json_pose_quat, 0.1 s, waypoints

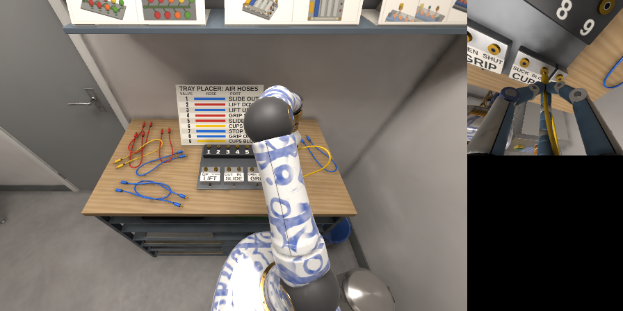R 520 -78 111, -19 -12 -98, -1 -99 13, 4, tips 0 -9 147, 8 6 147, -8 7 148. Base. Head 0 50. Camera 17 151 733, 64 0 -77, 0 -100 0
{"arm": {"position": [0.520, -0.078, 0.111], "rotation": [0.062, 0.994, -0.011, -0.093], "gripper": 0.004, "thumb": [0.000, -0.009, 0.147], "index": [0.008, 0.006, 0.147], "middle": [-0.008, 0.007, 0.148]}, "base": [0.000, 0.000, 0.000], "head": [0.000, 0.873]}

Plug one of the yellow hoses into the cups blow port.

{"arm": {"position": [0.516, -0.079, 0.105], "gripper": 0.000, "thumb": [0.000, -0.002, 0.143], "index": [0.000, 0.003, 0.144], "middle": [-0.001, 0.000, 0.143]}, "base": [0.000, 0.000, 0.001], "head": [-0.003, 0.871]}
